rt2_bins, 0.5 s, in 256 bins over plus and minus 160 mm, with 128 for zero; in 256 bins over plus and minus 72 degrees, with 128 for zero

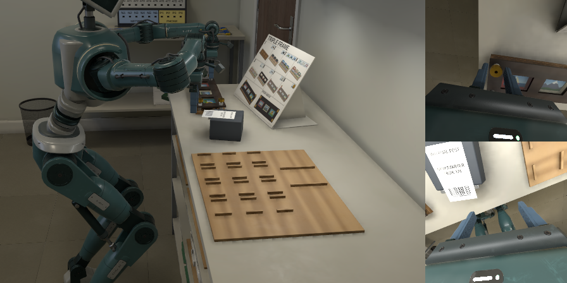R 333 -240 936, 0 0 -100, -35 -94 0, 92. L 591 350 861, 0 0 -100, -28 -96 0, 34. Base. Camera -161 -1840 1513, 31 87 -39, 95 -32 3

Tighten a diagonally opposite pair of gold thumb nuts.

0 161 215 114 128 128 159 181 128 127 144 128 128 158 175 128 128 128
